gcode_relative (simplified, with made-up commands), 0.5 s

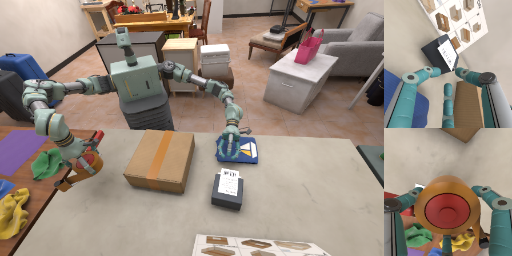R 574 -303 959, 0 1 -100, 80 -60 -1, 100, tips 0 -59 147, 52 27 147, -51 26 146. L 732 301 893, 79 -54 -27, 23 -14 96, 32, tips 0 24 146, 21 -12 146, -21 -12 147. Base. Camera 1132 22 1561, -68 20 -71, 34 94 -7

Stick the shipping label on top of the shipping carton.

T1 G91 G1 X0.5 Y-11.5 Z-11.5 A-0.6 B0.4 C0.1 S84.9
T2 G91 G1 X5.9 Y5.3 Z-10.0 A0.0 B0.0 C0.0 S32.3
